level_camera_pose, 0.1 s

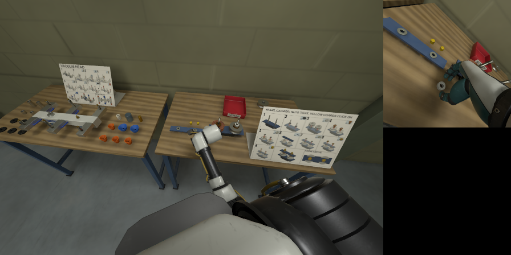R 89 659 457, 0 100 0, 11 0 99, 38, tips 15 20 124, 23 74 125, 6 74 125, -10 40 66, -21 39 59. Base. Head -22 50. Camera 692, 0 77 64, 100 0 0
R522665364500600500511500599038t500500500i500500500m500500500r500500500l500500500 B500500500 E500500

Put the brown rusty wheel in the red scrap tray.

R523658364500600500511500599039r500500501
